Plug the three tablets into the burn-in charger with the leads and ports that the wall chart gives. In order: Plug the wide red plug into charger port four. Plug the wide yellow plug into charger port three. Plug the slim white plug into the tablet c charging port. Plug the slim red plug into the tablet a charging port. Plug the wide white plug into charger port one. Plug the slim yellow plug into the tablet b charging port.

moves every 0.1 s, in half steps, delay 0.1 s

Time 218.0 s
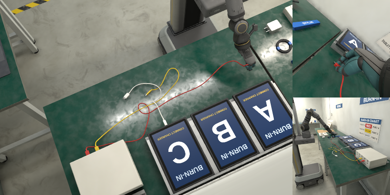C570 R598808402513599505528501404002t513533603i520548605m504547604e553707471

R492502492498556500500
R492504494498556500500t501516493
R492506494498554500500
R494508496500554500500
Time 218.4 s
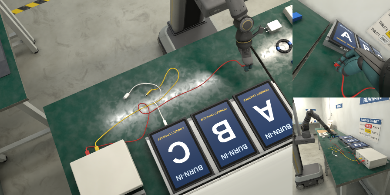C570 R596809401514599501500501400002t513533603i520548605m505547604e551709469

R494510496500554500500
R494510496500556500500
R494510496500556502500
R496512496500556502500e518522471
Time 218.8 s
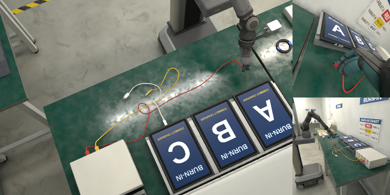C570 R595810400514599497472501404002t513533603i520548605m505547604e554710466

R496512496500554502500e518524469
R498514498500554500500
R496514498500554500500
R498518498500552500500
